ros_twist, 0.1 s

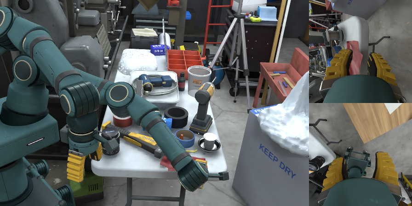R 561 69 229, -1 0 -100, 42 -91 0, 62. L 653 454 28, -33 71 -63, 33 -54 -78, 38. Camera 1095 -239 772, -60 62 -51, 70 72 4

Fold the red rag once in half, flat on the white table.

right_twist: {linear: {x: 0.000, y: 0.000, z: 0.000}, angular: {x: 0.00, y: 0.00, z: 0.00}}
right_gripper: {position: 0.061}
left_twist: {linear: {x: -0.020, y: -0.034, z: -0.070}, angular: {x: 0.23, y: 0.30, z: -0.02}}
left_gripper: {position: 0.037}
